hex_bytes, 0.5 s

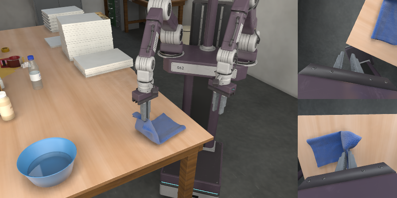R -17 676 958, 0 100 0, -75 0 -66, 9. L 314 654 985, 0 100 0, -66 0 76, 24. Camera 1546, 0 52 85, 100 0 0

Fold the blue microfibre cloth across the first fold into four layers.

8036FF819800800800EE7800800800800800800C89
